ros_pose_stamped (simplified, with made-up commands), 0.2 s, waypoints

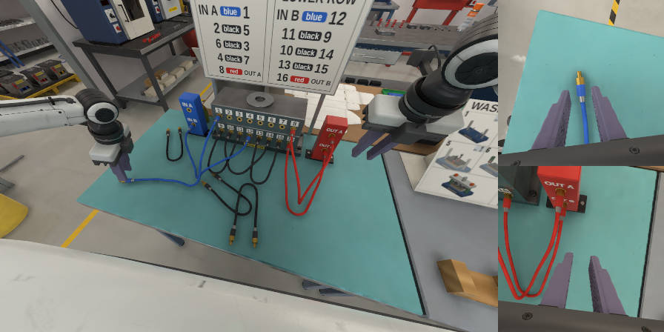R 484 -228 1048, 29 -3 -96, -11 -99 0, 25. L 397 489 905, -8 30 -95, 96 27 0, 32. Base. Head 10 52. Camera 144 13 1365, 61 11 -79, 17 -98 0
right_pose: {position: {x: 0.4835, y: -0.2281, z: 1.0478}, orientation: {x: 0.988, y: -0.053, z: 0.145, w: 0.009}}
right_gripper: {position: 0.0249}
left_pose: {position: {x: 0.3966, y: 0.4892, z: 0.9049}, orientation: {x: -0.596, y: -0.788, z: -0.096, w: 0.125}}
left_gripper: {position: 0.0318}
base: {forward: 0.0000, left: 0.0000, turn_left: 0.000}
head: {pan: 0.176, tilt: 0.906}

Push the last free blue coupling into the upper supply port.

right_pose: {position: {x: 0.4834, y: -0.2279, z: 1.0477}, orientation: {x: 0.988, y: -0.053, z: 0.145, w: 0.009}}
left_pose: {position: {x: 0.3966, y: 0.4892, z: 0.9029}, orientation: {x: -0.596, y: -0.788, z: -0.096, w: 0.125}}
base: {forward: -0.0001, left: 0.0000, turn_left: 0.000}
head: {pan: 0.175, tilt: 0.905}
